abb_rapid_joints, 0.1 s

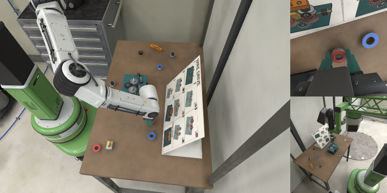R joints 69 80 -129 78 -94 49 -158, 725 -239 28, 1 0 -100, -13 -99 0, 39. Torso joints 606. Base. Camera 781 -702 935, -9 55 -83, 100 7 -6
MoveAbsJ [68.6,79.7,-129.3,77.8,-93.7,49.3,-158.0], vmax, fine, tool0;
g_MoveTo 39.0;
Set_torso [606.2];
Set_base [0.0,0.0,0.0];

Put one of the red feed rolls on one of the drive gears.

MoveAbsJ [70.3,83.9,-127.5,84.6,-93.9,52.0,-156.1], vmax, fine, tool0;
g_MoveTo 0.0;
